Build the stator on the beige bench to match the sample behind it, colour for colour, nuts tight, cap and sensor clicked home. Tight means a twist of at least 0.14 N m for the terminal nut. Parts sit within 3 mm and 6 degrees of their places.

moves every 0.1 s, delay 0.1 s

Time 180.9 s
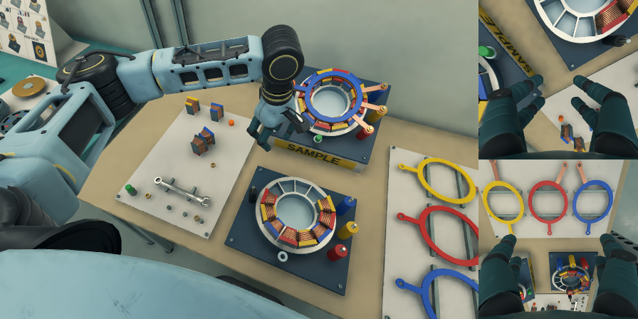C556 R616578285500600501463501407112t519434631i519566631m481566631r481434631e626534210 L521607343506600505419508441040t518528631i519472631m481472631r481528631e442560327

L459500544499483502500e478494498
L459500545499483502500
L459500546499483502500t500501500i500499500
L459499545499483501500
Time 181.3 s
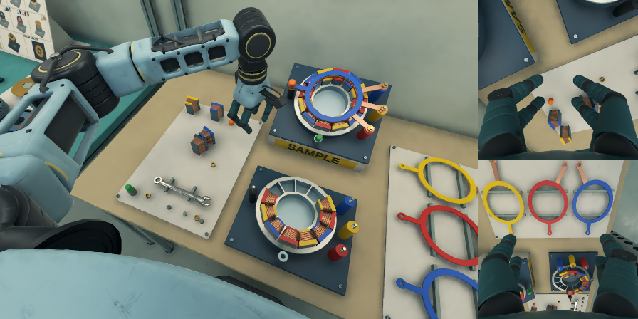C556 R616578285500600501463501407112t519434631i519566631m481566631r481434631e626534210 L508606358503600504431505428041t518528631i519472631m481471631r481528631e436558327

L458498544499483501500
L458497543499483501500
L458498543499483502500m500499500r500501500
L459499544499483502500
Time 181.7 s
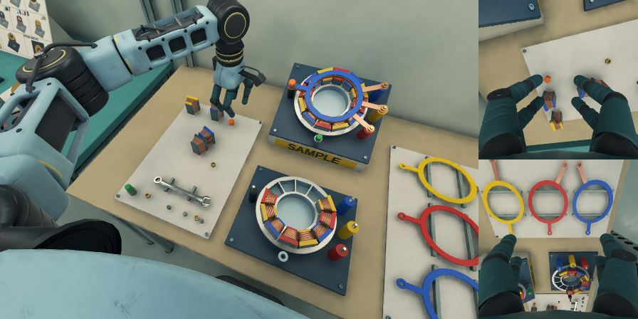C556 R616577285500600501463501407112t519434631i519566631m481566631r481434631e626534210 L496606372501600502446503416042t518529631i519471631m481471631r481528631e432557326

L460501544499483501500
L466507538500486501500
L472513530500488501500
L478520521500492501500
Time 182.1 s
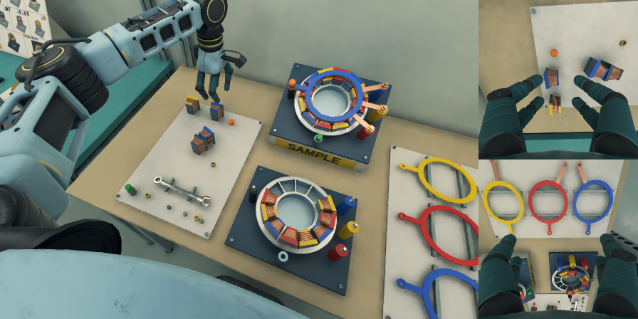C556 R616577285500600501463501407112t519434631i519566631m481566631r481434631e626534210 L484608384500600501460501408042t518529631i519471631m481471631r481529631e433557326

L483523515500494501500
L487522511501496500500e505504501
L490518508501497500500
hold
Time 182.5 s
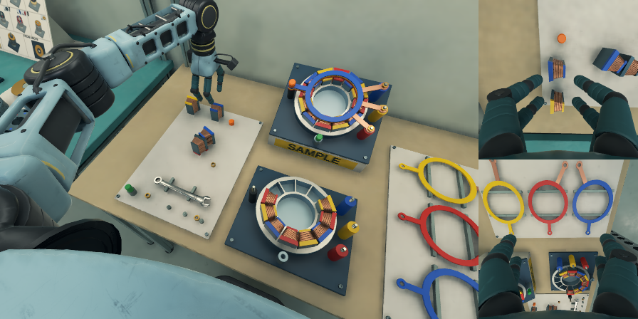C556 R616578285500600501463501407112t519434631i519566631m481566631r481434631e626534210 L480615389500600500465500406042t518529631i519471631m481471631r481529631e435559326

hold
L498502500
hold
hold
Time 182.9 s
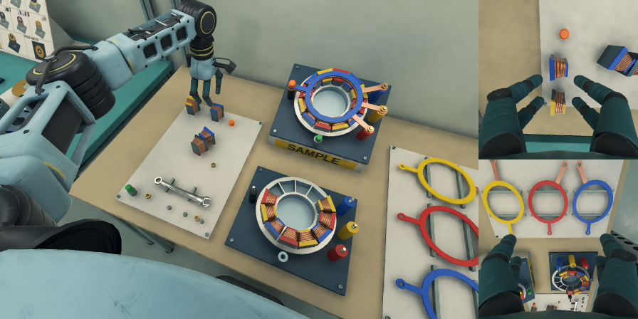C556 R616578285500600501463501407112t519434631i519566631m481566631r481434631e626534210 L479617390500600501466501406042t518529631i519471631m481471631r481529631e435559326

hold
hold
hold
L500499498
L501499498
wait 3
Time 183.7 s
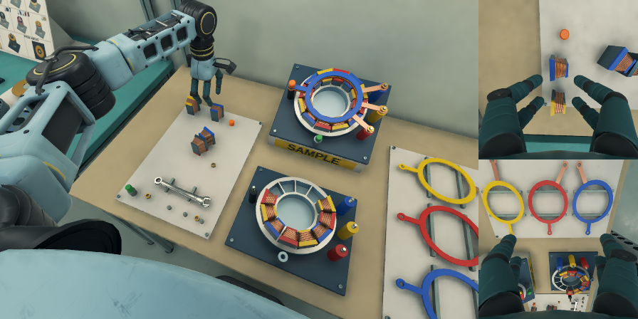C556 R616578285500600501463501407112t519434631i519566631m481566631r481434631e626534210 L479617389500600501466501406042t518529631i519471631m481471631r481529631e435559326

hold
L499504499
L499508499
L500514498
L500518498
L500519498
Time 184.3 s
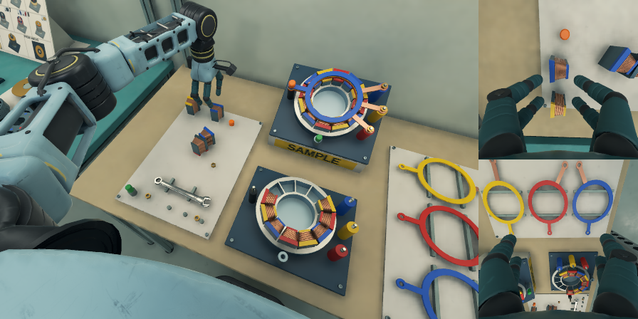C556 R616578285500600501463501407112t519434631i519566631m481566631r481434631e626534210 L479619389500600501466501406042t518529631i519471631m481471631r481529631e435561326

L499519498
L499518499
L499517498
L499514499
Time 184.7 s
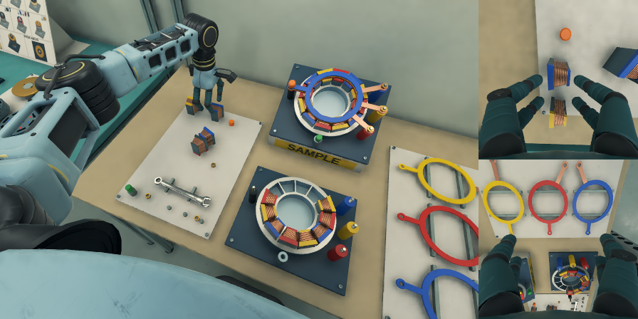C556 R616578285500600501463501407112t519434631i519566631m481566631r481434631e626534210 L479625389500600501466501406042t518529631i519471631m481471631r481529631e436563326

L499511499
hold
hold
hold
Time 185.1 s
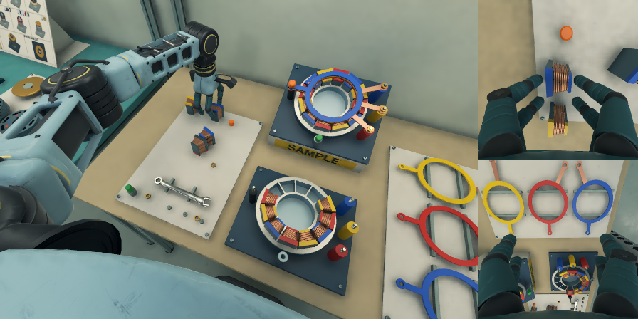C556 R616578285500600501463501407112t519434631i519566631m481566631r481434631e626534210 L479629389500600501466501406042t518529631i519471631m481471631r481529631e436564325

hold
Lt500496500i500505500m500505500r500496500
hold
Lt500496500
Lt500496500i500505500m500504500r500496500
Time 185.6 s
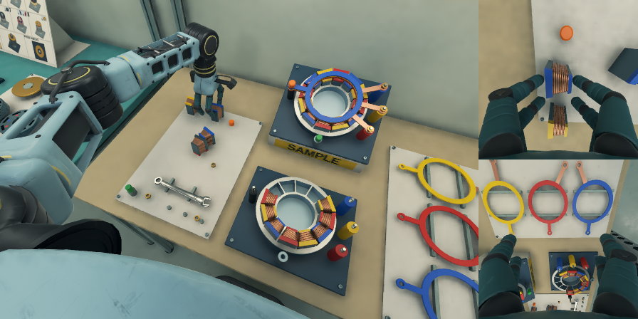C556 R616578285500600501463501407112t519434631i519566631m481566631r481434631e626534210 L479629389500600501466501406037t518526631i519474631m481473631r481527631e436564326

Lt500496500i500504500m500504500r500496500
Lt500496500i500504500m500504500r500496500
Lt500501500i500499500m500504500r500496500
Lm500504500r500496500
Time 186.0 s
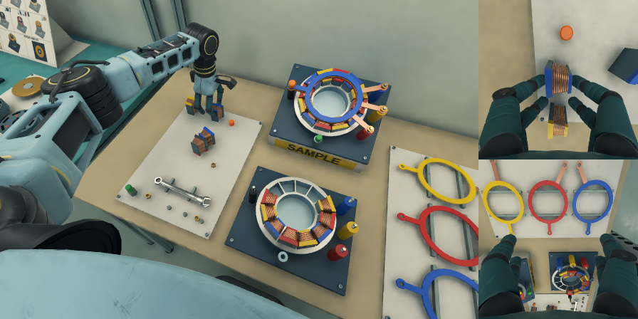C556 R616578285500600501463501407112t519434631i519566631m481566631r481434631e626534210 L479629389500600501466501406030t518523631i519477631m481478631r481522631e436564326

Lm500504500r500496500
Lm500504500r500496500
Lm500504500r500496500
Lm500504500r500496500
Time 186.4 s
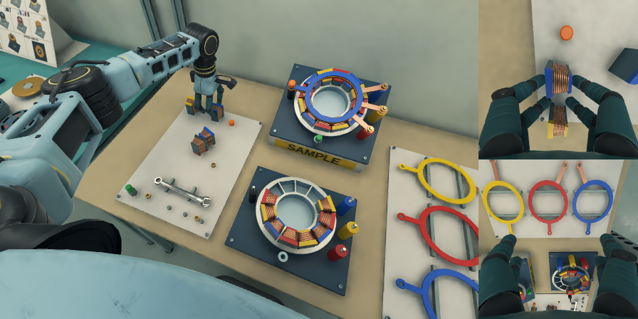C556 R616578285500600501463501407112t519434631i519566631m481566631r481434631e626534210 L479629389500600501466501406033t518525631i519476631m481482631r481518631e436564325

Lm500504500r500496500
Lm500499500r500496500
Lr500496500
Lt500495499i500508498m500507498r500494498
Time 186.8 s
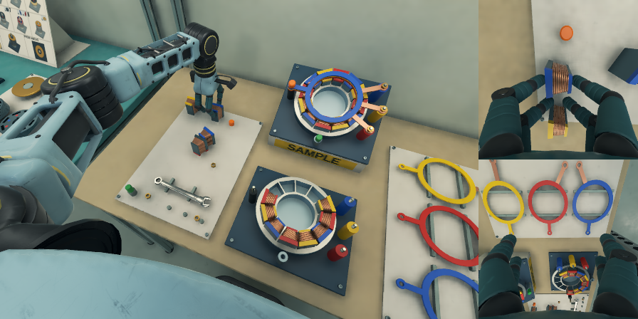C556 R616578285500600501463501407112t519434631i519566631m481566631r481434631e626534210 L479629389500600501466501406033t518525631i519476631m481485631r481513631e436564326

Lt500485496i500523492m500522490r500481491
Lt500501500i500501500m500504500r500497500
Li500498500m500500502r500500502
Lm500498503
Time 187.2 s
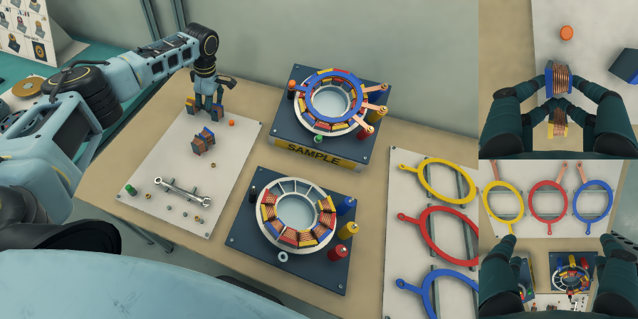C556 R616578285500600501463501407112t519434631i519566631m481566631r481434631e626534210 L479629389500600501466501406030t518524631i519478631m481493629r481507629e436564325

L499497498m500501502r500499502
L500494498m500503501r500497501
L500489499i500499500m500504500r500496500
L499486499t500491498i500514497m500513494r500488494
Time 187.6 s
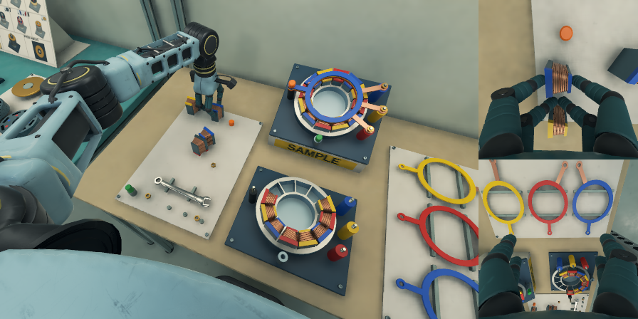C556 R616578285500600501463501407112t519434631i519566631m481566631r481434631e626534210 L480629389500600501466501406033t518525631i519476631m481492631r481507631e436564325

L499485499t500481493i500529488m500526483r500475483
L499484498t500474489i500539480m500535473r500466473
L499485499r500467474
L499487498
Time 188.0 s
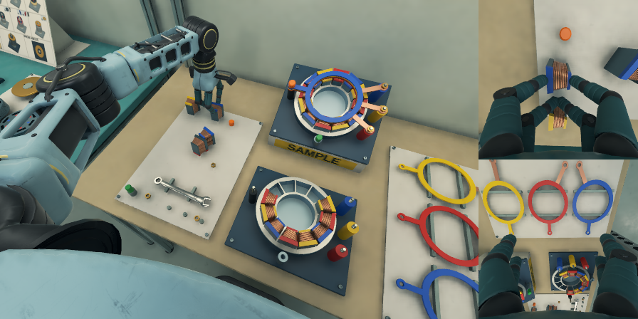C556 R616578285500600501463501407112t519434631i519566631m481566631r481434631e626534210 L480624389499600501466501406027t518522630i519479631m481495630r481504630e435562325

L499490498
hold
L500496499
hold
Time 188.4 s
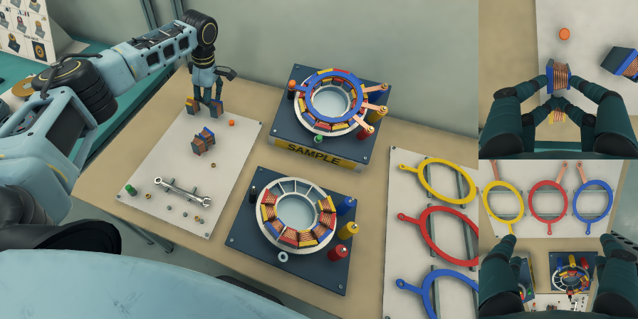C556 R616578285500600501463501407112t519434631i519566631m481566631r481434631e626534210 L479622389499600501466501406026t518522630i519479631m481495630r481504630e435562326

hold
hold
L499500499
L499502499
L499505498
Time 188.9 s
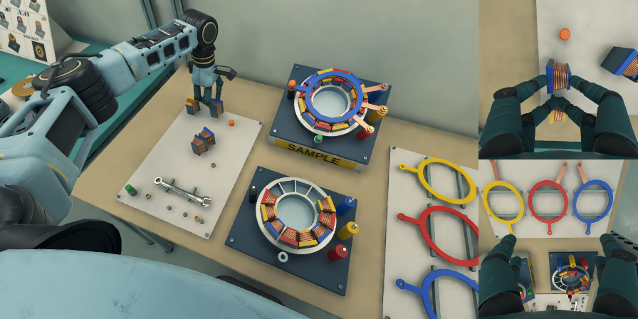C556 R616578285500600501463501407112t519434631i519566631m481566631r481434631e626534210 L479622389499600501466501406026t518522630i519479631m481495630r481504630e435562326

L499507498
L499509498
L499509499
L499507499
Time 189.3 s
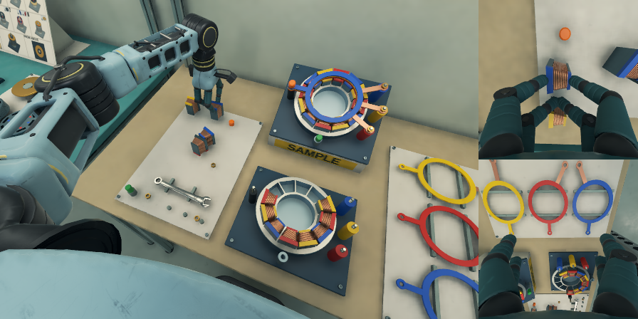C556 R616578285500600501463501407112t519434631i519566631m481566631r481434631e626534210 L479625389499600501466501406026t518522630i519479631m481495630r481504630e436563325

L500505499
hold
L500501498
hold
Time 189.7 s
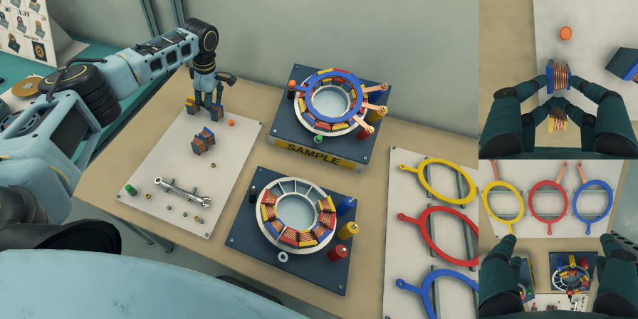C556 R616578285500600501463501407112t519434631i519566631m481566631r481434631e626534210 L479626389499600501466501406026t518522630i519479630m481495630r481504630e436564325

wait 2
Lt500487496i500520492m500519489r500482489
Lt500499500i500499500m500501500r500501500
Lt500502500i500498500m500498500r500502500
Lt500504500i500496500m500496500r500504500
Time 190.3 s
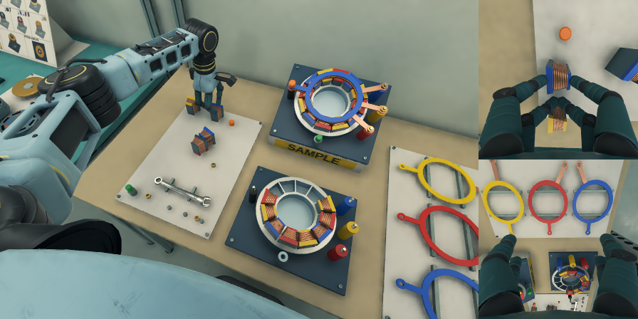C556 R616578285500600501463501407112t519434631i519566631m481566631r481434631e626534210 L479627389500600501466501406030t518523630i519477631m481493631r481507631e436564326

Lt500511500i500490500m500484500r500515500
Lt500513500i500489500m500479500r500521500
L499500499t501507500i500494500m500481500
Lt501499501i500500501r500512500
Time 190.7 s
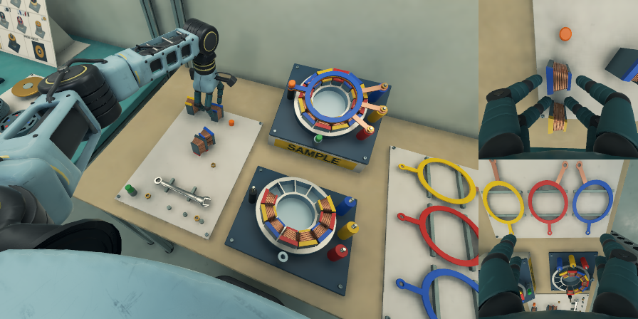C556 R616578285500600501463501407112t519434631i519566631m481566631r481434631e626534210 L479627389500600501466501406051t518535630i519468631m481476631r481523631e436564325

L499501499t500495501i500503500
L499503499
L499506499t500498500i500501500
L498507499
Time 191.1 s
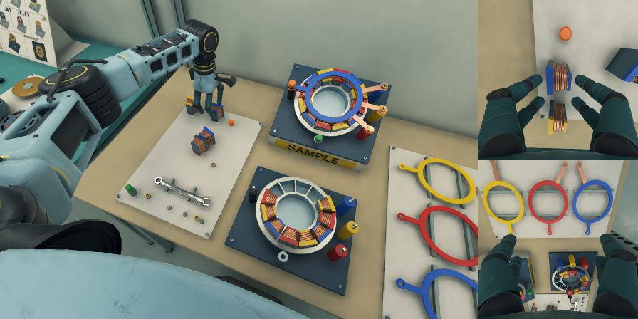C556 R616578285500600501463501407112t519434631i519566631m481566631r481434631e626534210 L479627389500600501466501406044t518530631i519470631m481471631r481529631e436564326

L498507498
hold
hold
L499500499
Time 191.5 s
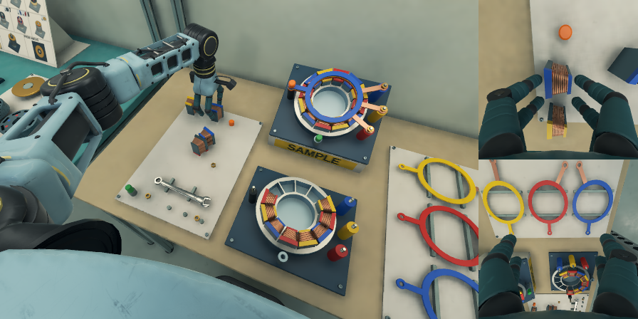C556 R616578285500600501463501407112t519434631i519566631m481566631r481434631e626534210 L479630389500600501466501406044t519530631i519470631m481471631r481529631e436565325

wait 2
Lt500495500i500505500m500505500r500496500
hold
Li500505500r500496500
Lt500495500i500505500m500505500r500496500
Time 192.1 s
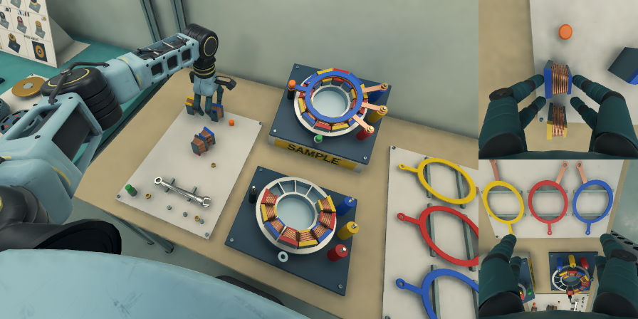C556 R616578285500600501463501407112t519434631i519566631m481566631r481434631e626534210 L479630389500600501466501406035t519525631i519474631m481475631r481525631e436565325

Lt500495500i500505500m500505500r500496500
Li500505500r500496500
Lt500501500i500500499m500505500r500496500
Li500500499m500505500r500496500
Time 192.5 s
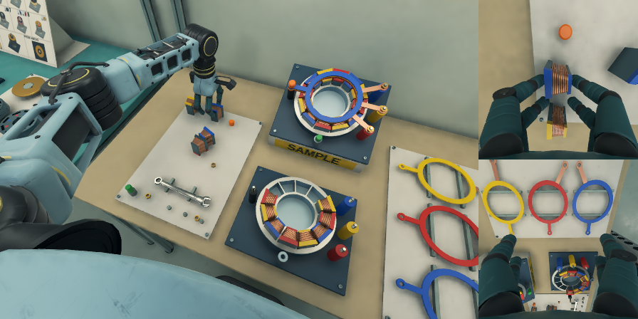C556 R616578285500600501463501407112t519434631i519566631m481566631r481434631e626534210 L479630389500600501466501406031t519523631i519476632m481480631r481521631e436565325

Lr500496501
Lm500505500r500496500
Li500499500m500505500r500496500
Lr500495500
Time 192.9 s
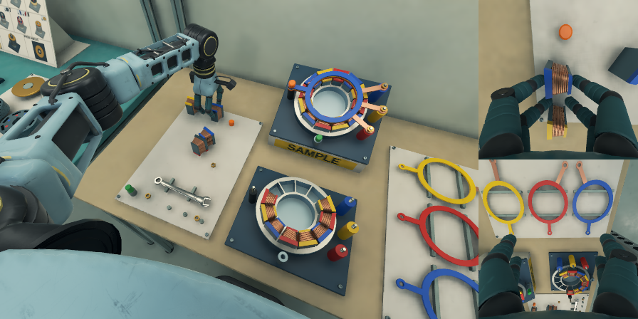C556 R616578285500600501463501407112t519434631i519566631m481566631r481434631e626534210 L479630389500600501466501406032t519524631i519476631m481485631r481517631e436565325

Lm500505500r500495500
Lm500505500r500495500
Lr500495500
Lm500505500r500495500
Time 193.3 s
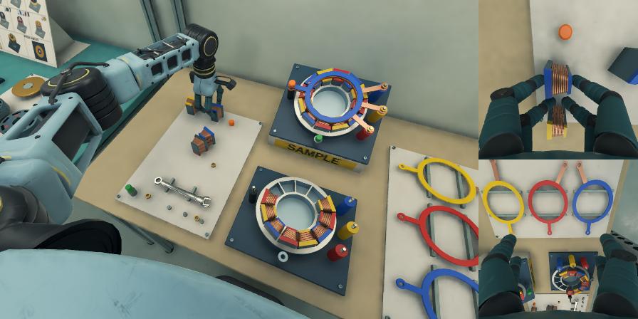C556 R616578285500600501463501407112t519434631i519566631m481566631r481434631e626534210 L479630389500600501466501406033t519524631i519475631m481490631r481511631e436565325

Lm500505500r500495500
Lr500495500
Lt500499500m500501500r500499500
Lt500489497i500516496m500514493r500486493
Lt500495500i500504500m500503500r500496500
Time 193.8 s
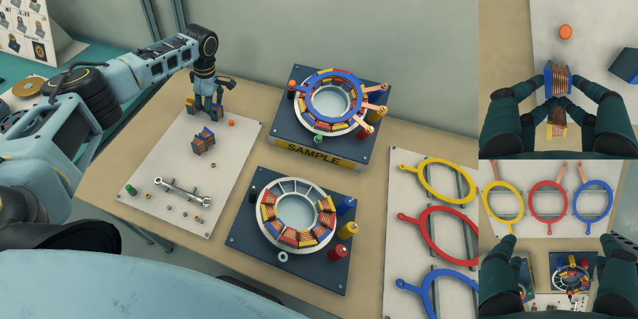C556 R616578285500600501463501407112t519434631i519566631m481566631r481434631e626534210 L479630389500600501466501406033t519524631i519475631m481493631r481508631e436565325

L499498499t500499500i500502500m500503499r500497499
L499495499t500489496i500517494m500517491r500483491
L500492499t500479491i500531486m500530479r500470479
L500487499t500474488i500538480m500535473r500465473
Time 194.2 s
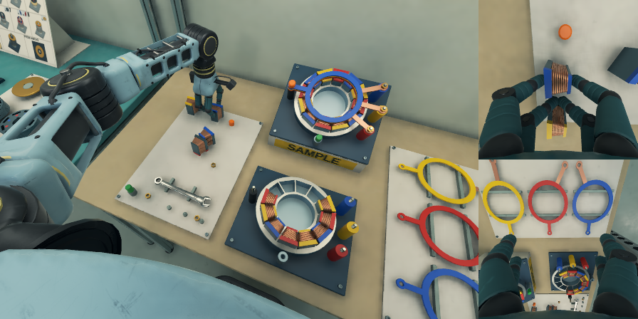C556 R616578285500600501463501407112t519434631i519566631m481566631r481434631e626534210 L479629389499600501466501406028t519521631i519477631m481495631r481506631e436565325

L500484499t500476489
L499482498i500538479m500535473e500490503
L499483498r500466474
L499485499
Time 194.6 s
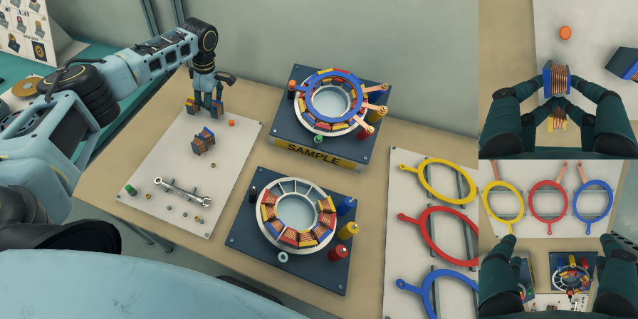C556 R615578285500600501463501407112t519434631i519566631m481566631r481434631e626534210 L479626389499600501466501406026t519520630i519477631m481496630r481505630e435563325

L500489499
L500493499
hold
hold
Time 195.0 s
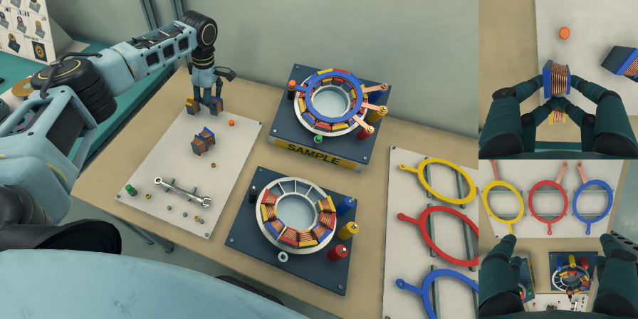C556 R616578285500600501463501407112t519434631i519566631m481566631r481434631e626534210 L479622389499600501466501406026t519520630i519477631m481496630r481505630e435561326

hold
hold
L499493498
L499486498
L499478498
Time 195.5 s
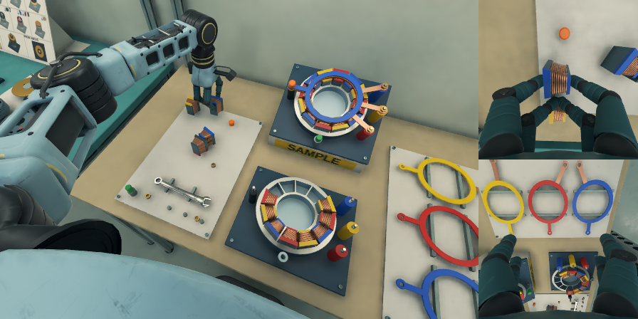C556 R616578285500600501463501407112t519434631i519566631m481566631r481434631e626534210 L479621389499600501466501406026t519520630i519477631m481496630r481505630e435561326

L500472498
L504468494
L510466488500502500500
L518469480500504500500
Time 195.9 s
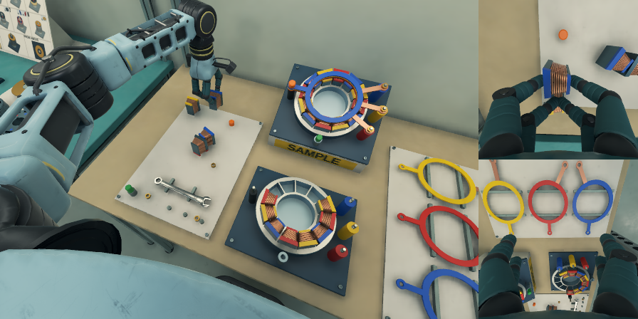C556 R616578285500600501463501407112t519434631i519566631m481566631r481434631e626534210 L480613388500600501466501406026t519520630i519477631m481496630r481505630e434558326

L524475473500506500500
L530483466500507500500
L534490460500508499500
L537494457500509499500e503501501
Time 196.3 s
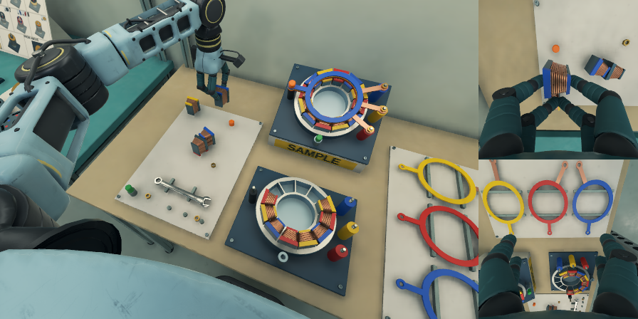C556 R616578285500600501463501407112t519434631i519566631m481566631r481434631e626534210 L487606380499600502460501408026t519520630i519477631m481496630r481505630e433557326

L539496455500509499500e507501502
L540498455500509500500e512501503
L540499455500509500500e514502503
L540500456500510499500
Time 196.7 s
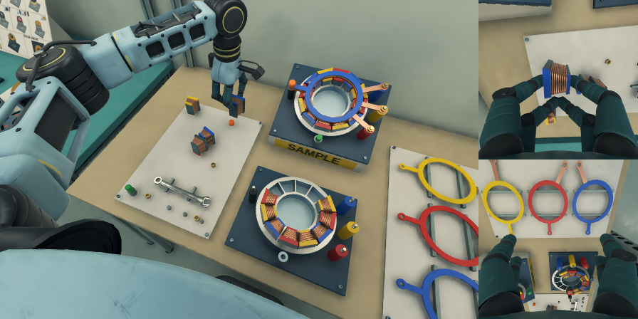C556 R616578285500600501463501407112t519434631i519566631m481566631r481434631e626534210 L500605367500600503452502413026t519520630i519477631m481496630r481505630e435557326

L539500456500510499500
L539499456499510499500
L539499456499509499500
L539498455500509499500
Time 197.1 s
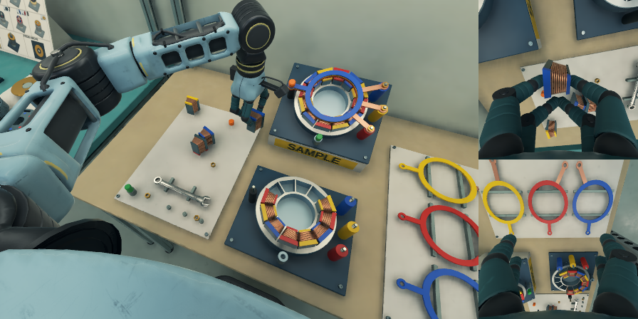C556 R615577285500600501463501407112t519434631i519566631m481566631r481434631e626534210 L512605354500600503443502418026t519520630i519477631m481496630r481505630e441558327

L540498455500510499500
L540498454500510499500
L539498454500510499500e534500500
L539499455500509499500t500477491i500539478e535499499
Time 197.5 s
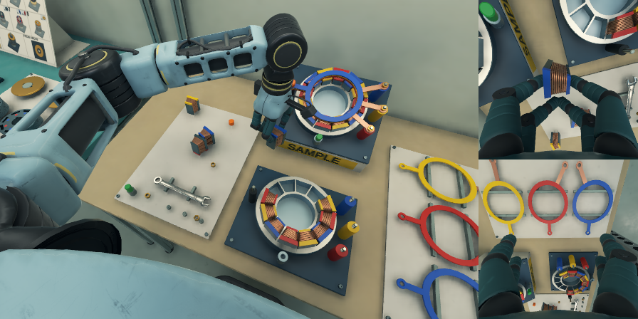C556 R615577285500600501463501407112t519434631i519566631m481566631r481434631e626534210 L523605342501600503436503424026t519520630i519477631m481496630r481505630e448559328

L538499457500509499500
L538499457500509499500
L538499457500510499500
L535500460500509499500
